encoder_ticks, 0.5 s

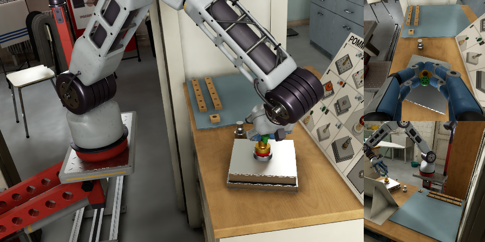R joints 41 38 95 33 83 -56, 730 -208 135, -1 72 -69, 100 1 0, 0, tips 19 -6 146, 18 7 146, -18 17 146, -18 -16 146. Torso joints 403. Base. Camera 519 -952 600, 2 87 -48, 99 -8 -11
2514,2475,3130,2421,2997,1410,0,19,-6,146,18,7,146,-18,17,146,-18,-16,146,403,0,0,2048

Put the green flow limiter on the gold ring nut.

2497,2462,3157,2432,2977,1413,0,19,-3,144,18,2,145,-18,14,145,-18,-13,145,403,0,0,2048
